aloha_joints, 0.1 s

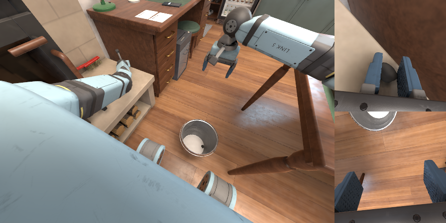R joints 86 9 -85 82 -95 94 -108, 608 42 744, 0 0 -100, 0 100 0, 94. L joints 54 15 81 31 -27 -13 148, 740 789 456, 63 58 -51, 68 -74 0, 25. Torso joints 5. Camera 129 33 1062, 48 26 -84, 47 -88 0
[0.949, 0.266, 1.416, 0.544, -0.475, -0.222, 2.587, 0.27, 1.497, 0.159, -1.481, 1.425, -1.654, 1.638, -1.882, 1.00, 0.005]

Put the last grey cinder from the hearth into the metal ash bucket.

[0.929, 0.189, 1.367, 0.713, -0.383, -0.311, 2.541, 0.00, 1.497, 0.158, -1.481, 1.424, -1.654, 1.638, -1.882, 1.00, 0.005]
